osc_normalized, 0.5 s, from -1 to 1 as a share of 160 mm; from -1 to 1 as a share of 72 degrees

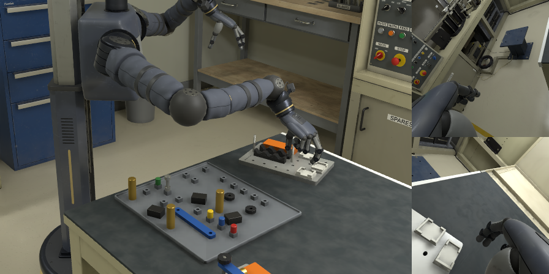R 618 -319 94, 1 0 -100, 84 -54 1, 60, tips 15 9 124, 24 84 125, 7 84 125, -10 41 63, -22 40 55. L 422 293 256, 0 0 -100, -100 0 0, 96, tips 15 12 123, 21 -106 124, 4 -106 125, -12 -107 122, -28 -104 102. Base. Camera 275 -1794 802, 4 91 -41, 100 -3 3

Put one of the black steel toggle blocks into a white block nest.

[-0.049, -0.057, 0.065, 0.000, 0.000, 0.000, -0.25, 0.000, 0.000, 0.000, 0.000, 0.000, 0.000, 0.000, 0.000, 0.000, 0.001, 0.000, 0.006, 0.001, 0.001, 0.020, 0.000, 0.000, 0.000, 0.000, 0.000, 0.000, -1.00, 0.000, 0.000, 0.000, 0.000, 0.000, 0.000, 0.000, 0.000, 0.000, 0.000, 0.000, 0.000, 0.000, 0.000, 0.000, 0.000, 0.000, 0.000]
